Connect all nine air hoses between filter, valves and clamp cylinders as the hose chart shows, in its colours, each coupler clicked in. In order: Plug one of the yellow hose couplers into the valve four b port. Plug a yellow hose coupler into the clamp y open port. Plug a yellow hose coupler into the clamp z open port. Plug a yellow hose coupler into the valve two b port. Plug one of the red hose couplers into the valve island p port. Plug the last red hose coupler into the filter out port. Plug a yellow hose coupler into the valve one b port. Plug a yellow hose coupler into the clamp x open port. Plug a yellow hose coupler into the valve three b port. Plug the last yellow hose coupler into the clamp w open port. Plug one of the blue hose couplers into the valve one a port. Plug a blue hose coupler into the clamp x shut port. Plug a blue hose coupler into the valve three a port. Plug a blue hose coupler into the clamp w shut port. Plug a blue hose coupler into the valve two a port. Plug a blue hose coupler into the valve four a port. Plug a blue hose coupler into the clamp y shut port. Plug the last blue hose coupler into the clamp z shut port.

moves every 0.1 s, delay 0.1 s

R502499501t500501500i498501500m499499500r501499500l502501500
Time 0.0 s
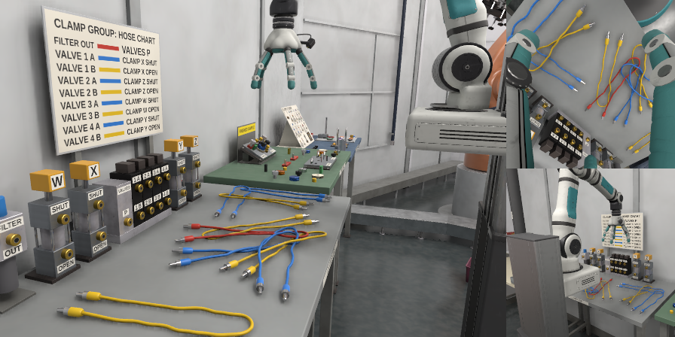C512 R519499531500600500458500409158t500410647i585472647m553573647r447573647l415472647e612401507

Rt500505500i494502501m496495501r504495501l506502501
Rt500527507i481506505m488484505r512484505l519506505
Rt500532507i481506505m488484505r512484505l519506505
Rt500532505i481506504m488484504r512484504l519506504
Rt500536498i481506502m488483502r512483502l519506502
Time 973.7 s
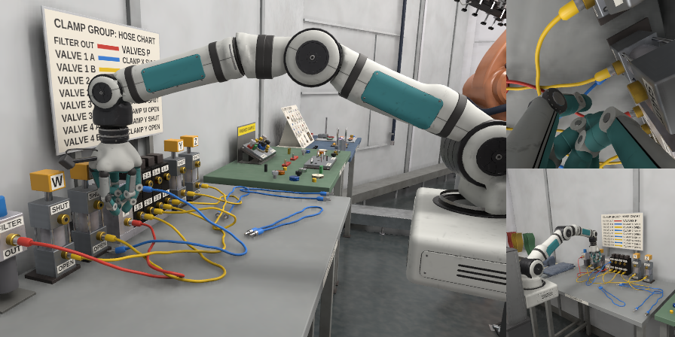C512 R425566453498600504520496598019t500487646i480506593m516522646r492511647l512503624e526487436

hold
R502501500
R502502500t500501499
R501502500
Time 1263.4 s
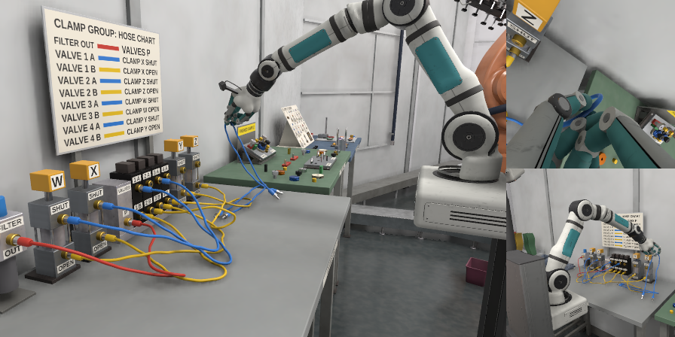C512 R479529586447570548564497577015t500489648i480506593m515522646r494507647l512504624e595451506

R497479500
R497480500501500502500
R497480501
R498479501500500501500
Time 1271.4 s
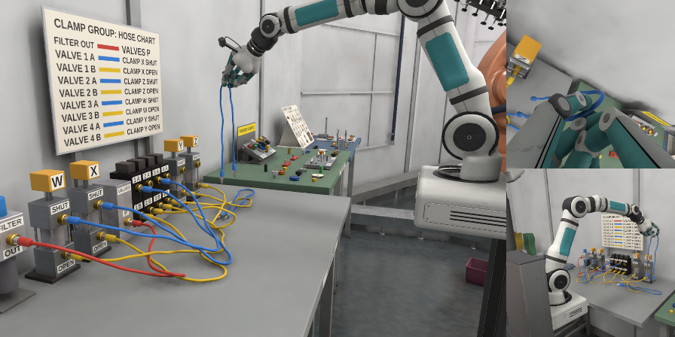C512 R478498583443567547565502576015t500489648i480506593m515522646r494507647l512504624e601447502

hold
hold
hold
hold
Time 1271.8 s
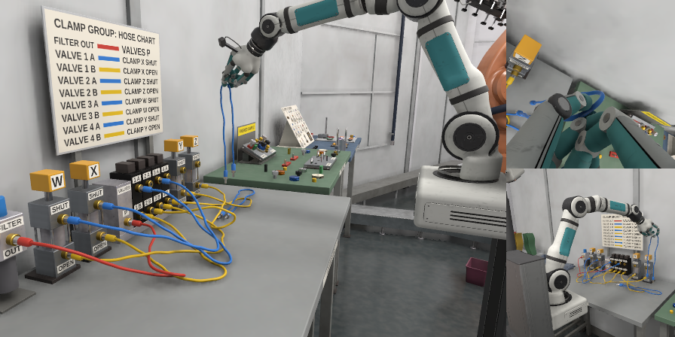C512 R478498583443567547565502576015t500489648i480506593m515522646r494507647l512504624e601447502

hold
hold
hold
hold
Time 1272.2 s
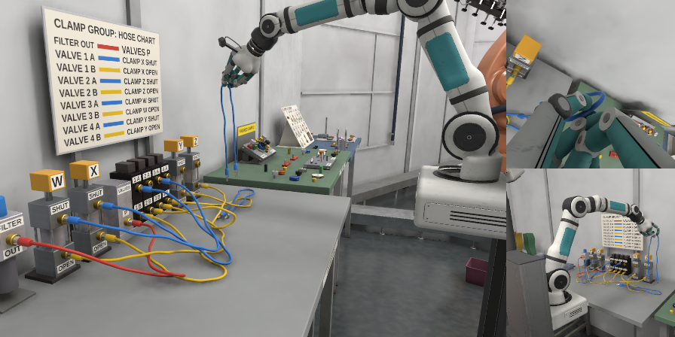C512 R478498583443567547565502576015t500489648i480506593m515522646r494507647l512504624e601447502

hold
hold
hold
hold
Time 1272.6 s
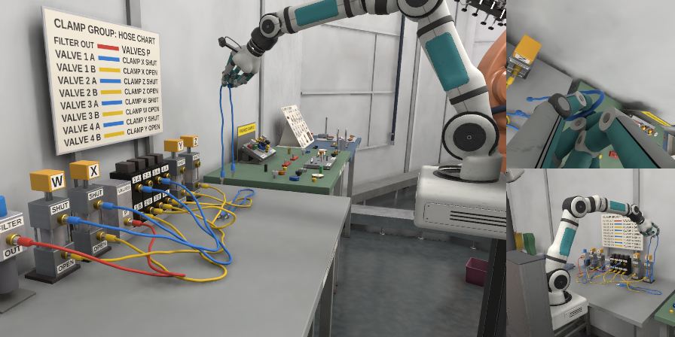C512 R478498583443567547565502576015t500489648i480506593m515522646r494507647l512504624e601447502

hold
hold
hold
hold
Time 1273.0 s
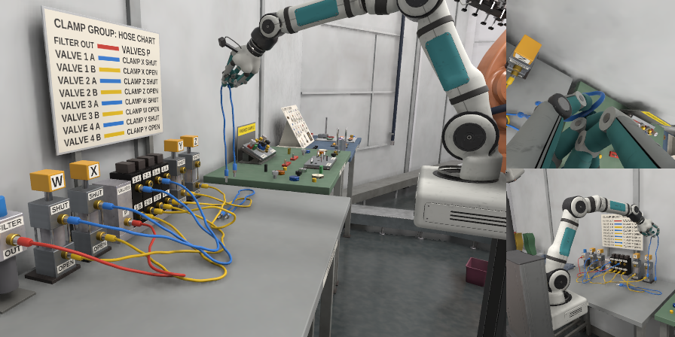C512 R478498583443567547565502576015t500489648i480506593m515522646r494507647l512504624e601447502

hold
hold
hold
hold
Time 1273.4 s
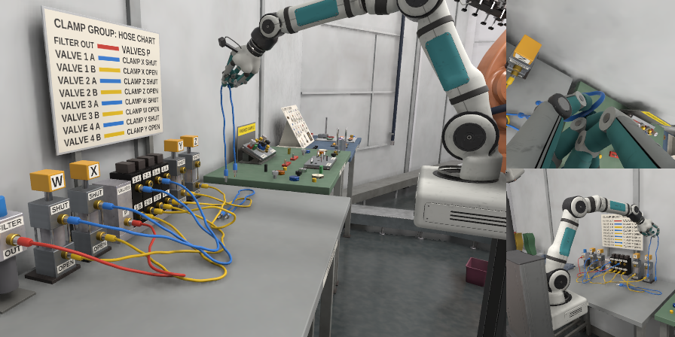C512 R478498583443567547565502576015t500489648i480506593m515522646r494507647l512504624e601447502

hold
hold
hold
hold
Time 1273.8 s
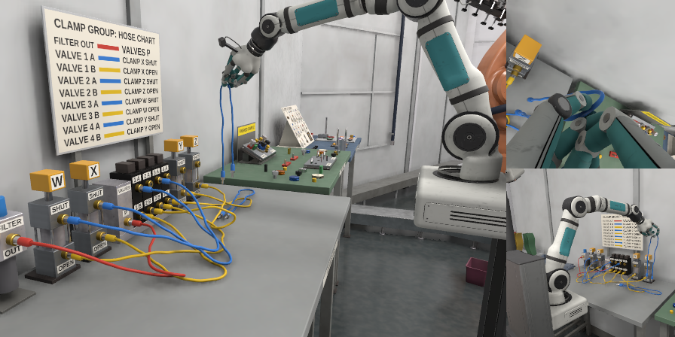C512 R478498583443567547565502576015t500489648i480506593m515522646r494507647l512504624e601447502

hold
hold
hold
hold
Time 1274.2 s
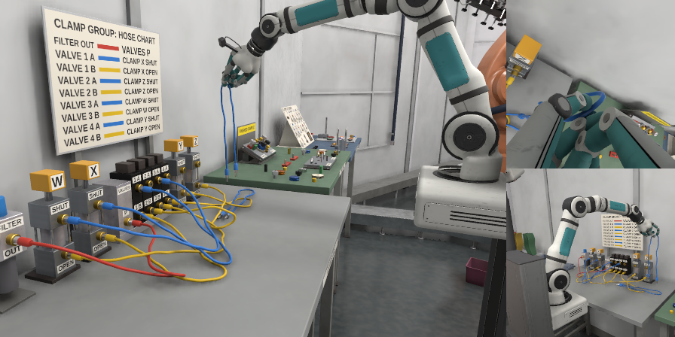C512 R478498583443567547565502576015t500489648i480506593m515522646r494507647l512504624e601447502

hold
hold
hold
hold
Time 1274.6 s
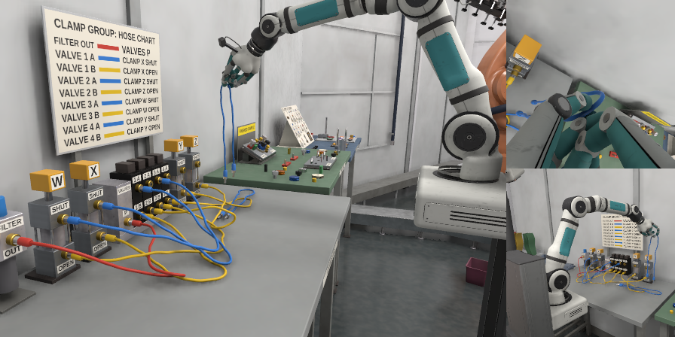C512 R478498583443567547565502576015t500489648i480506593m515522646r494507647l512504624e601447502

hold
hold
hold
hold
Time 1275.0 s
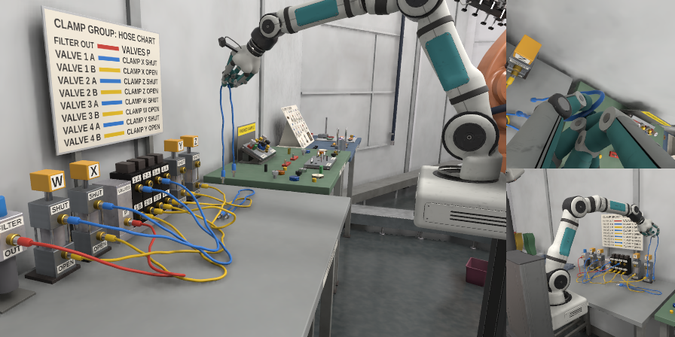C512 R478498583443567547565502576015t500489648i480506593m515522646r494507647l512504624e601447502

hold
hold
hold
hold
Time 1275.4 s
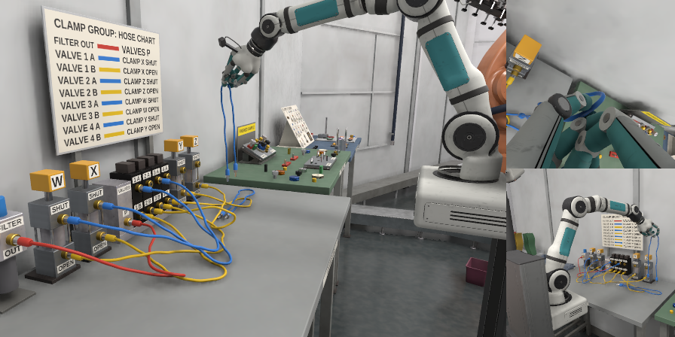C512 R478498583443567547565502576015t500489648i480506593m515522646r494507647l512504624e601447502

hold
hold
hold
hold
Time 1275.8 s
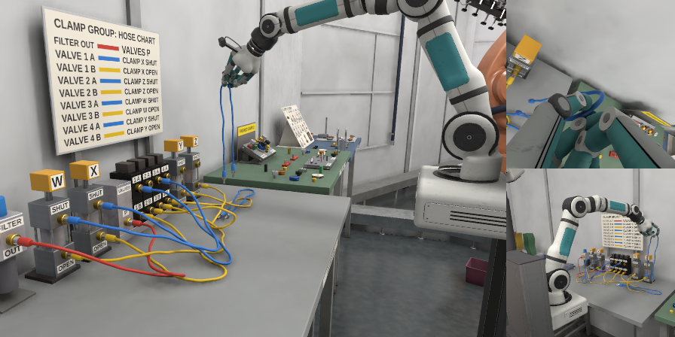C512 R478498583443567547565502576015t500489648i480506593m515522646r494507647l512504624e601447502

hold
hold
hold
hold
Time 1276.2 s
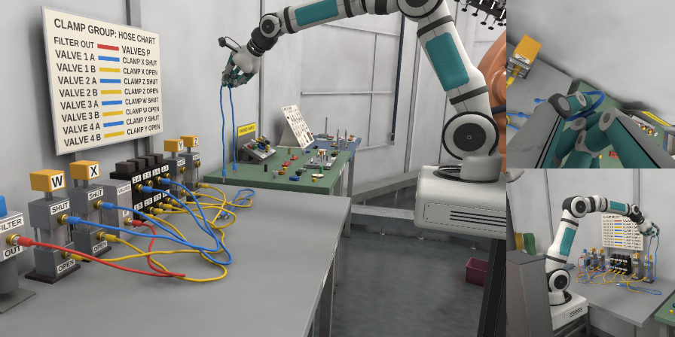C512 R478498583443567547565502576015t500489648i480506593m515522646r494507647l512504624e601447502

hold
hold
hold
hold
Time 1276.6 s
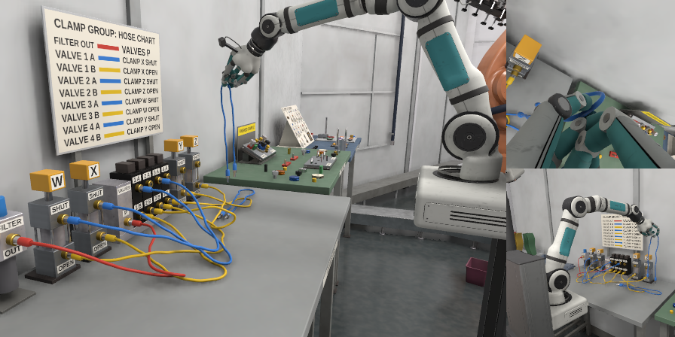C512 R478498583443567547565502576015t500489648i480506593m515522646r494507647l512504624e601447502

hold
hold
hold
hold
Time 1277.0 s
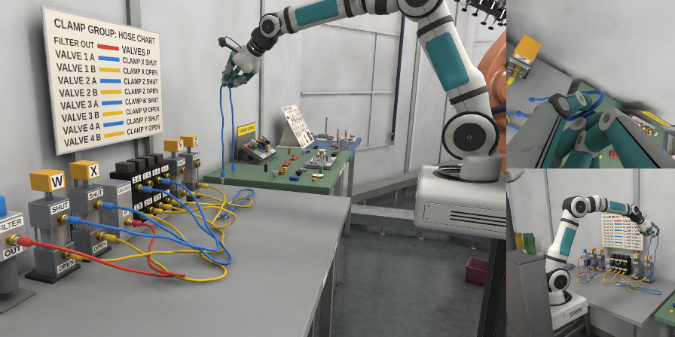C512 R478498583443567547565502576015t500489648i480506593m515522646r494507647l512504624e601447502

hold
hold
hold
hold
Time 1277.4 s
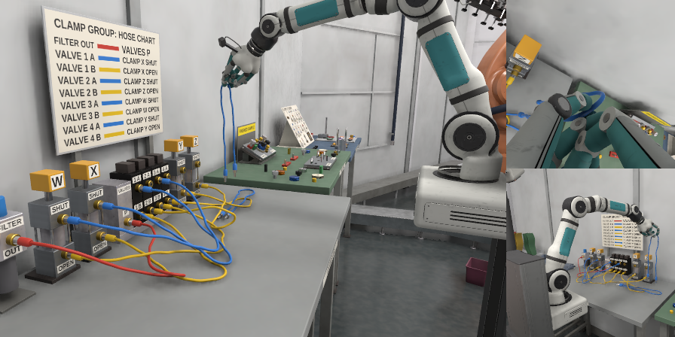C512 R478498583443567547565502576015t500489648i480506593m515522646r494507647l512504624e601447502

hold
hold
hold
hold
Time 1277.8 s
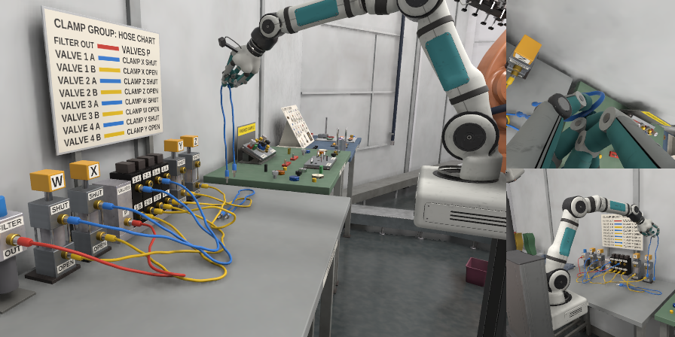C512 R478498583443567547565502576015t500489648i480506593m515522646r494507647l512504624e601447502

hold
R501499501
R501499501499501500500
R501499501
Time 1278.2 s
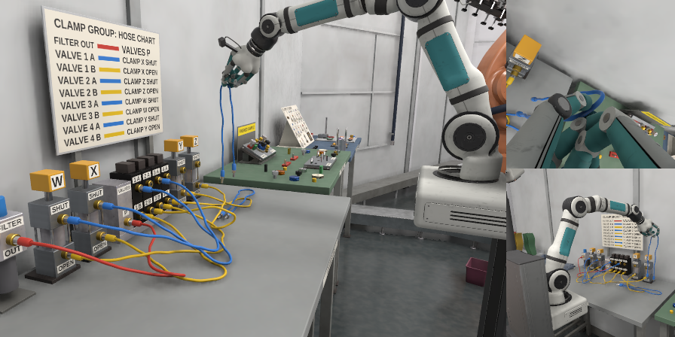C512 R477498583443567547566502576015t500489648i480506593m515522646r494507647l512504624e601447502

R500499502499502501500
R500498502498502501500
R499498503498503501500
R499499504498504501500
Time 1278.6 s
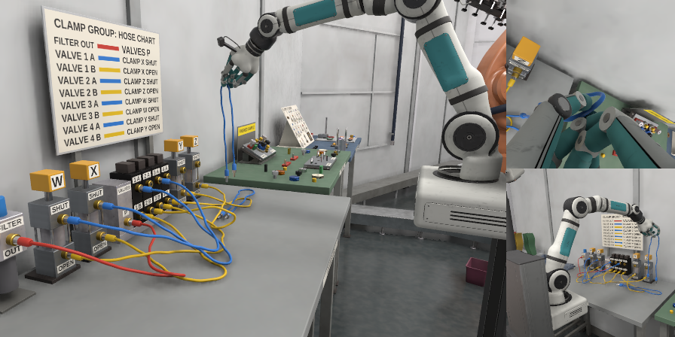C512 R477498584444568547568505573015t500489648i480506593m515522646r494507647l512504624e600447503

R499501503497504501500
R498500504496504501500
R498499505496505502500
R498500506496506502500
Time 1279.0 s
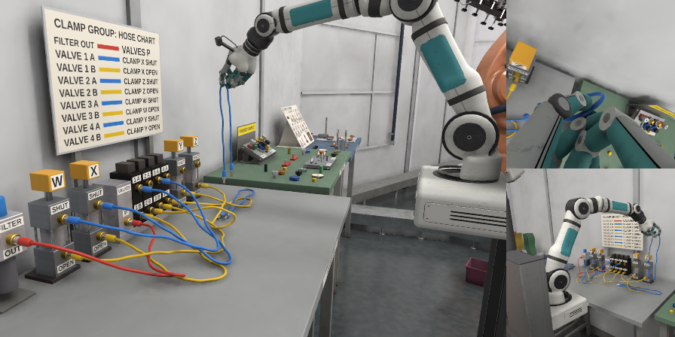C512 R475499586446570547573510568015t500489648i480506593m515522646r494507647l512504624e597449504

R497500506495506502500
R496500506495506502500
R497499507495507502500
R497499507495507502500
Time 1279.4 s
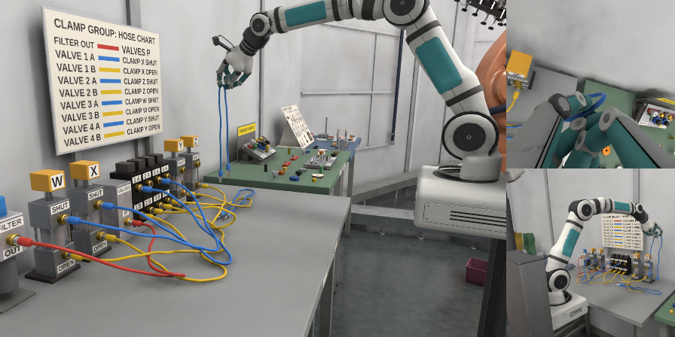C512 R473499589449572547579517559015t500489648i480506593m515522646r494507647l512504624e593451507

R497500506494507502500
R497501506494507502500
R497501507495506502500
R497503506495506502500
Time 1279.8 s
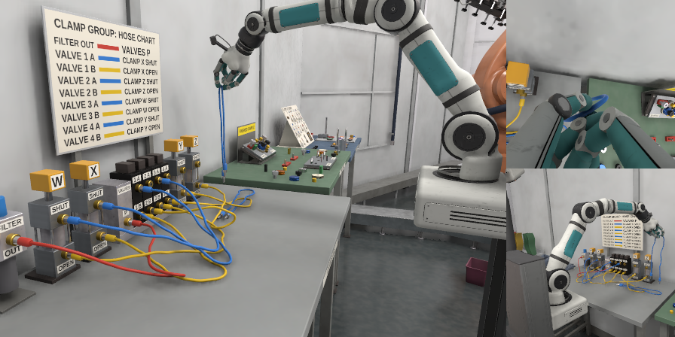C512 R471500592451574546584524549015t500489648i480506593m515522646r494507647l512504624e589455510

R497503506495506502500
R497503505495506502500
R497504505495505502500
R498505504495505502500
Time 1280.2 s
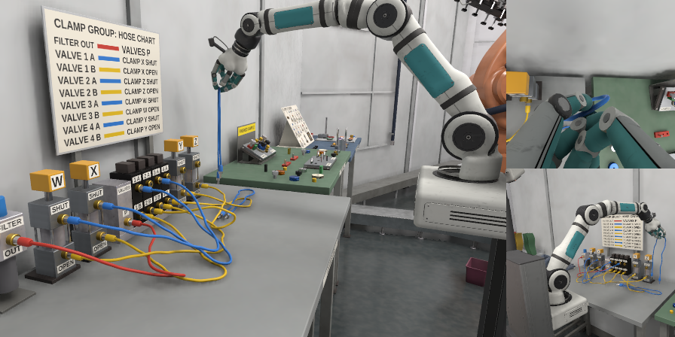C512 R469502594453577544587530540015t500489648i480506593m515522646r494507647l512504624e586458512

R498506504495504502500
R499508503496503502500
R500508502497503502500
R501508501497503501500
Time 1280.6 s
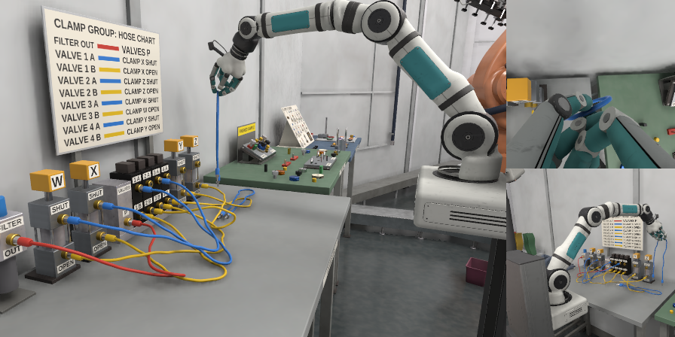C512 R468506595454578542588535533015t500490648i480506593m515522646r495508647l512504624e584460514

R502508500497502501500
R503509499497501501500
R504509498498501500500
R504509497
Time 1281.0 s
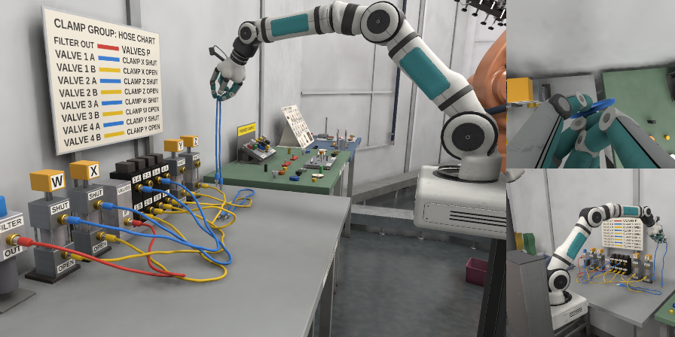C512 R469510595454579540589536529015t500490648i480506593m515522646r495508647l512504624e584460515

R505509497498500499500
R506509496
R506509495499500499500
R506507494499500499500t500505497
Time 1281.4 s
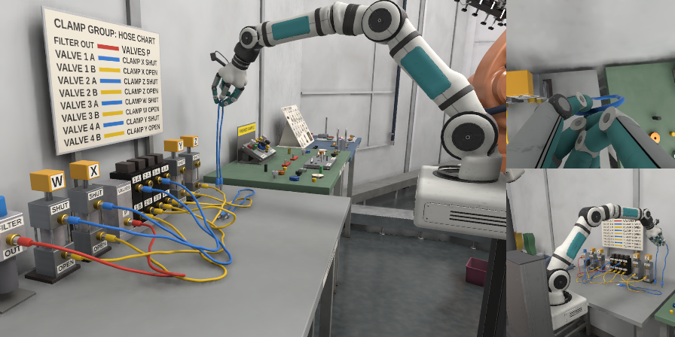C512 R471515593455581539589536528015t500490647i480506593m515522646r495508647l512504624e585459514

R506507494499499499500
R507506494499499499500
R507506494499500499500
R507506493499500498500
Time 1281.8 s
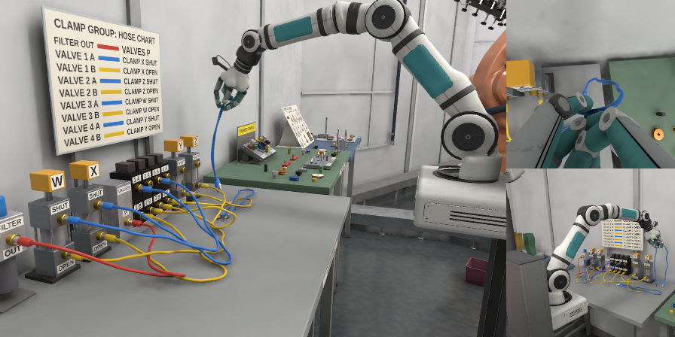C512 R473518590456582537589535528014t500491647i480506593m515522646r495508647l512504624e586457513

R508506493499499498500
R508505493499499499500
R508504493499500499500
R508505492499500499500
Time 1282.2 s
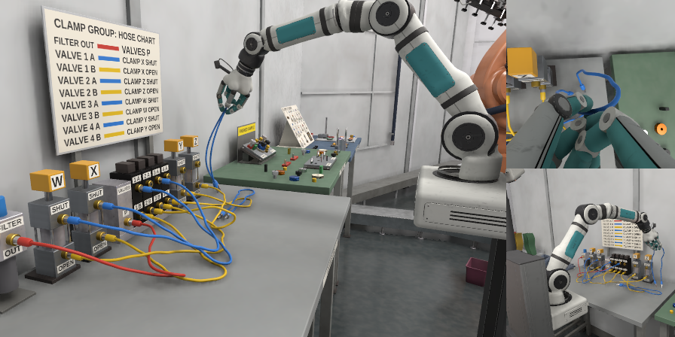C512 R476521587458583536590533529014t500491647i480506593m515522646r495508647l512504624e588456511

R509504492499499499500
R509503492499499499500
R509504492499500498500
R508504492499500498500
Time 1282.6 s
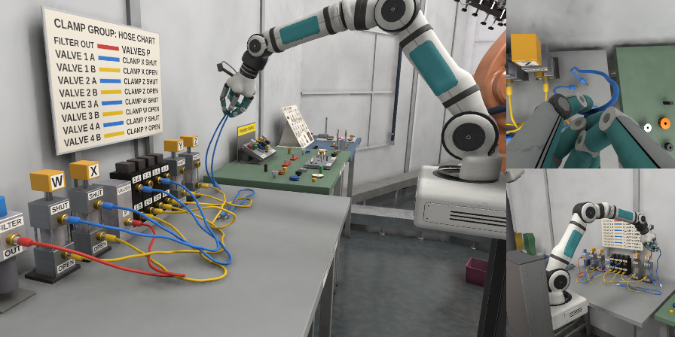C512 R479523583459585534590532529014t500491647i480506593m515522646r495508647l512504624e591453509

R508505493
R509504493499500499500
R509504492498499498500
R509504492
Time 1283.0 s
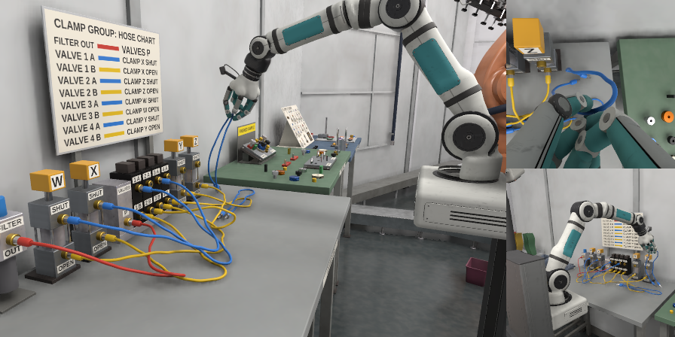C512 R482526580461586533591530529014t500491647i480506593m515522646r495508647l512504624e593452508

R509505493499500499500
R509504493499500499500
R509504493499500498500
R509504493
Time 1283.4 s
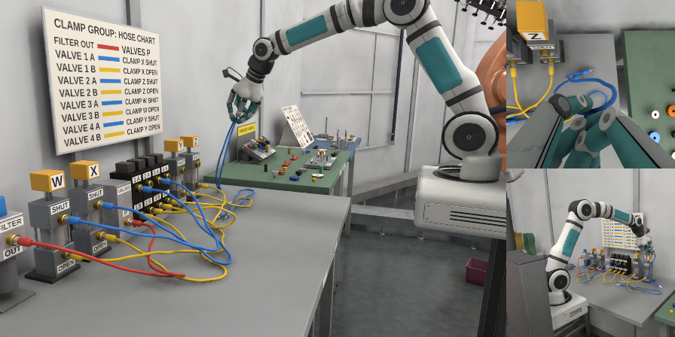C512 R486528576463587531591529529014t500491647i480506593m515522646r495508647l512504624e595450506

R508504493499499499500
R508504493499499499500
R509504493499500499500
R509505492499500499500
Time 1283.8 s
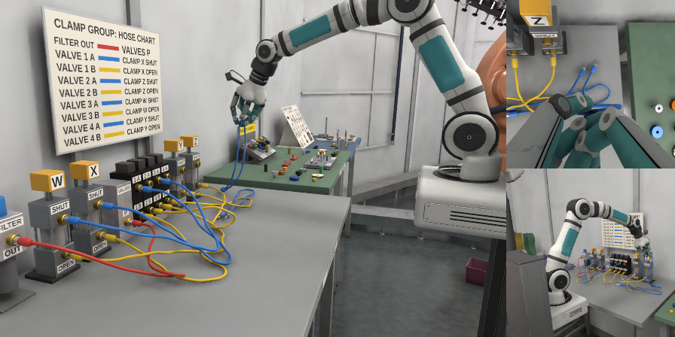C512 R489530573464588530592528529014t500491647i480506593m515522646r495508647l512504624e597449504

R508504493499499498500
R507504494
R507503494499500499500
R507503495
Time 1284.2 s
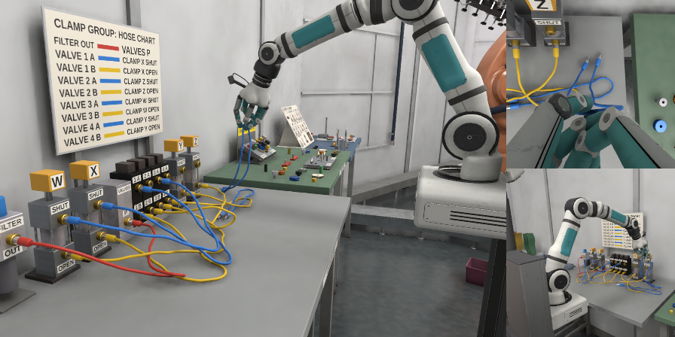C512 R492533570466589529592526529014t500491647i480506593m515522646r495508647l512504624e599448503

R506502495499500499500
R505502496
R504502497
R504501498
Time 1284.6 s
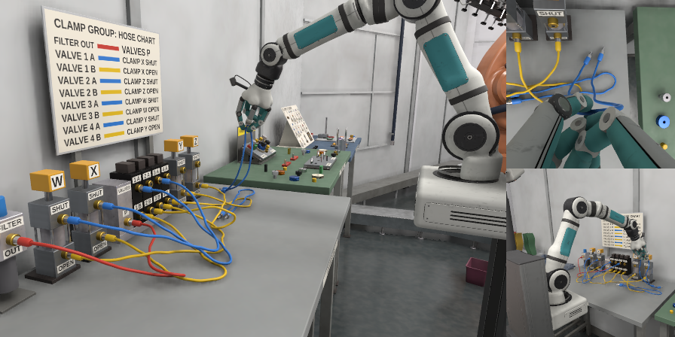C512 R494534568466590528592525529014t500491647i480506593m515522646r495508647l512504624e600447502

R503500498499499500500
R502500499
R502499500
R502499500
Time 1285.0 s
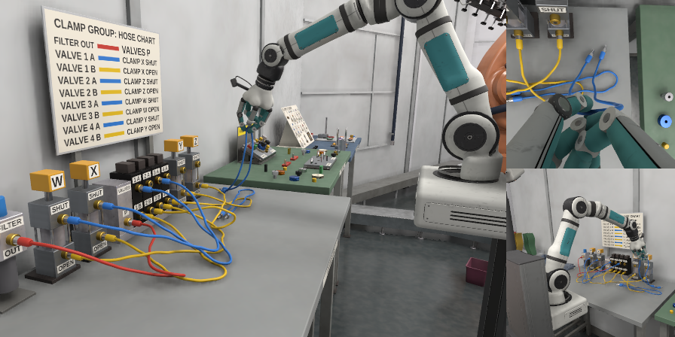C512 R494534567466590527592525530014t500491647i480506593m515522646r495508647l512504624e600447502

hold
hold
R503501499
R505503496500501499500
R507506493499501498500
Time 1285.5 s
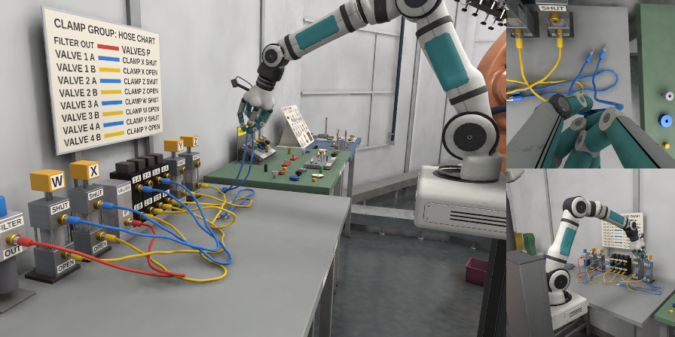C512 R495535567467590527592525529014t500491647i480506593m515522646r495508647l512504624e600447502

R510509491499500497500
R511510490499501497500
R511511489499501497500
R511511488499500497500
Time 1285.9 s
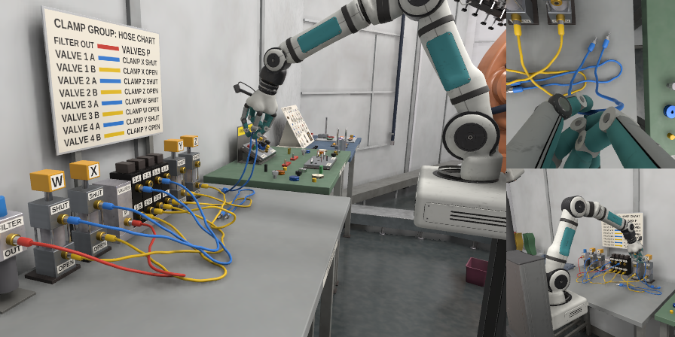C512 R499539563471592526594522528014t500491647i480506593m515522646r495508647l512504624e601446501

R511511488499501497500
R512510488499501497500
R512511488498501497500
R512511489498501497500
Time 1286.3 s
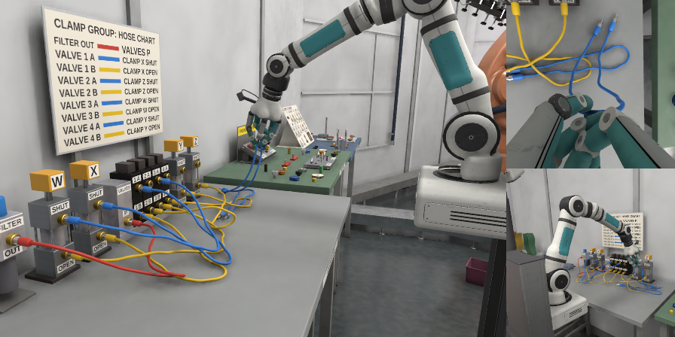C512 R504545557476594525595517526014t500491647i480506593m515522646r495508647l512504624e603445499

R511511489499501497500
R511511489499500497500
R511511489498500497500
R511512489498501497500
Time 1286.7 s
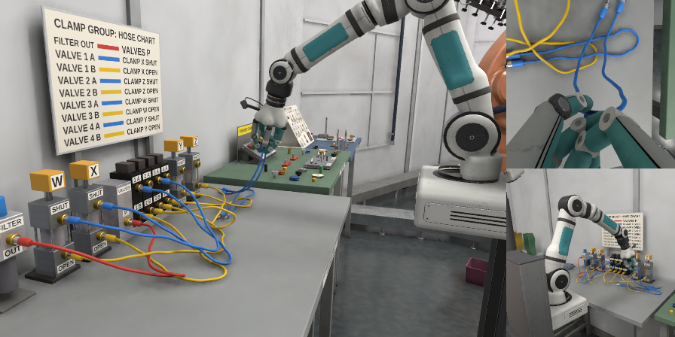C512 R509551551480595523596514525014t500491647i480506593m515522646r495508647l512504624e603445498

R510513490499501496500
R509514490499501496500
R509515490498501496500
R510515491498500496500
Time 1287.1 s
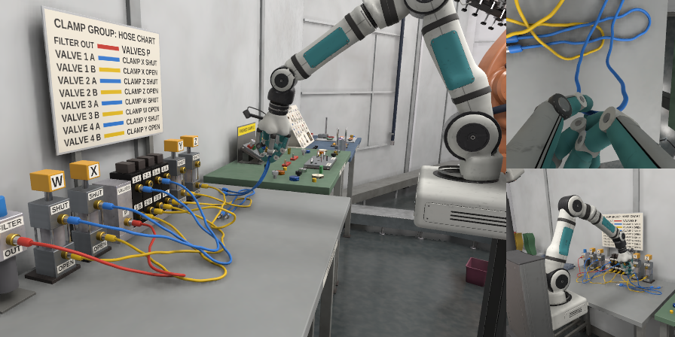C512 R512557547486597521597508524014t500491647i480506593m515522646r495508647l512504624e602446497

R511514491498500497500
R510514491499501497500
R509514490499501496500
R509515490498500496500
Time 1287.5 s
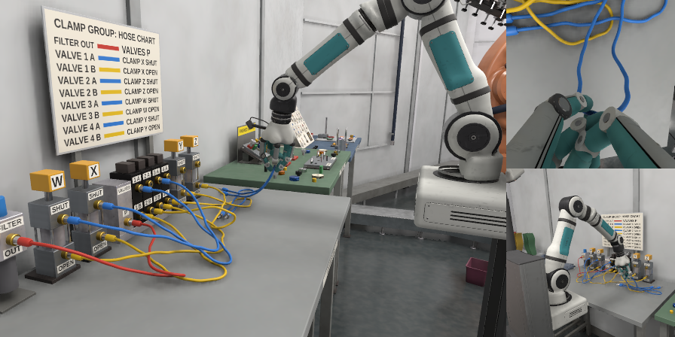C512 R516563543491598520597504523014t500490647i480506593m515522646r495508647l512504624e600446497

R510514490498500497500
R510514491499501496500
R509515491499501495500
R507516492499501495500
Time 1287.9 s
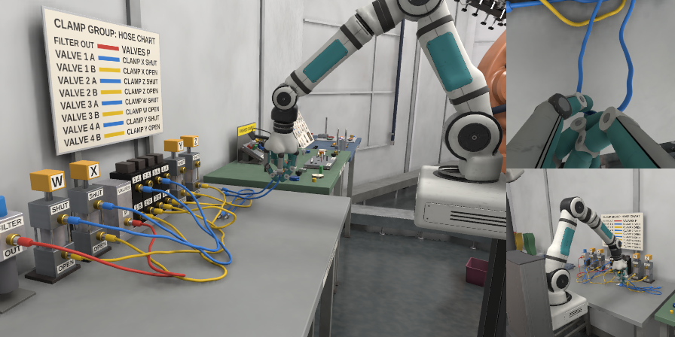C512 R520571538498598518598498522014t500490647i480506593m515522646r495508647l512504624e597448497

R506517493499501494500
R506517494499501494500
R507517494499501494500
R507516494499501494500
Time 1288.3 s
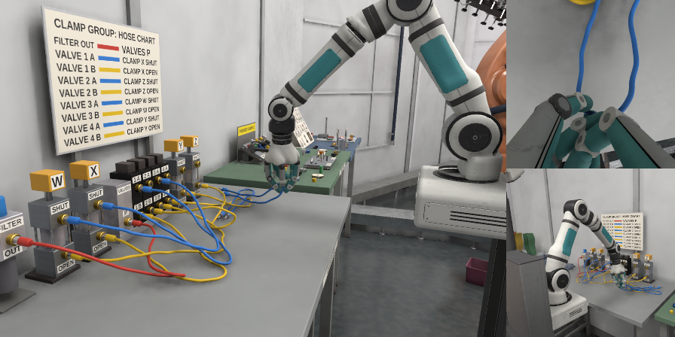C512 R523579535508598516597489520014t500490647i480506593m515522646r495508647l512504624e591451499

R505515495499501494500
R504511496499501495500
R503507498
R502503499500500499500
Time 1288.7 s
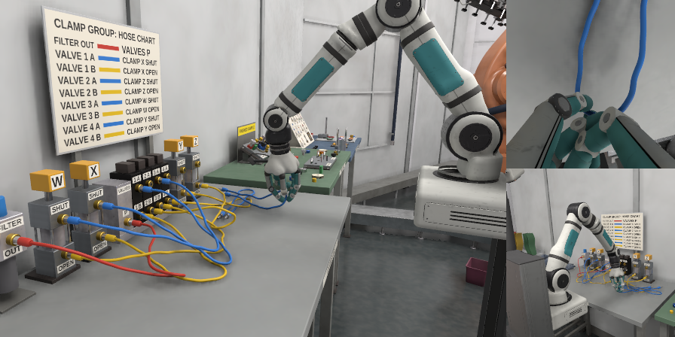C512 R524584533515598515597482519015t500490647i480506593m515522646r495508647l512504624e586454499

R502500500
hold
hold
hold
R502501500
